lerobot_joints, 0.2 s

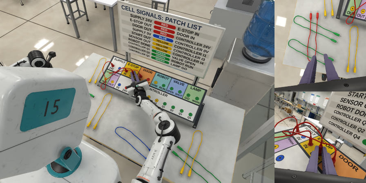R joints 85 1 -121 56 138 22 135, 731 130 125, 75 64 -17, 65 -71 27, 11. L joints 118 85 -102 117 94 -94 -126, 396 408 180, 18 0 -98, 37 -93 6, 23. Torso joints 341. Base. Camera 14 -272 981, 55 29 -79, 47 -88 0
{"right_j1.pos": 85.0, "right_j2.pos": 1.5, "right_j3.pos": -121.3, "right_j4.pos": 56.1, "right_j5.pos": 137.9, "right_j6.pos": 22.4, "right_j7.pos": 134.8, "right_grip.pos": 9, "left_j1.pos": 117.7, "left_j2.pos": 84.9, "left_j3.pos": -101.8, "left_j4.pos": 116.7, "left_j5.pos": 93.8, "left_j6.pos": -94.4, "left_j7.pos": -126.3, "left_grip.pos": 18, "t1.pos": 341.2, "forward.pos": 0.0, "left.pos": 0.0, "turn_left.pos": 0.0}

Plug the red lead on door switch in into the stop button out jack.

{"right_j1.pos": 81.0, "right_j2.pos": 2.1, "right_j3.pos": -117.7, "right_j4.pos": 53.4, "right_j5.pos": 127.1, "right_j6.pos": 23.3, "right_j7.pos": 140.5, "right_grip.pos": 0, "left_j1.pos": 117.6, "left_j2.pos": 84.8, "left_j3.pos": -101.9, "left_j4.pos": 116.5, "left_j5.pos": 93.7, "left_j6.pos": -94.3, "left_j7.pos": -126.3, "left_grip.pos": 18, "t1.pos": 341.5, "forward.pos": 0.0, "left.pos": 0.1, "turn_left.pos": 0.0}
